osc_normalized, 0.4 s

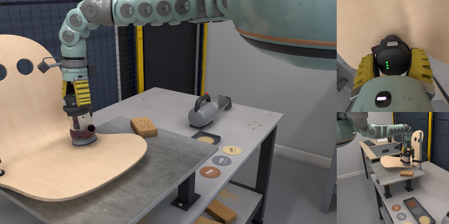R 398 469 322, -9 5 -99, 85 52 -5, 64. Camera -492 372 631, 91 -18 -37, -19 -98 1

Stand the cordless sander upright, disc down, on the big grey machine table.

[-0.003, -0.001, 0.000, 0.000, 0.002, 0.003, 0.51]
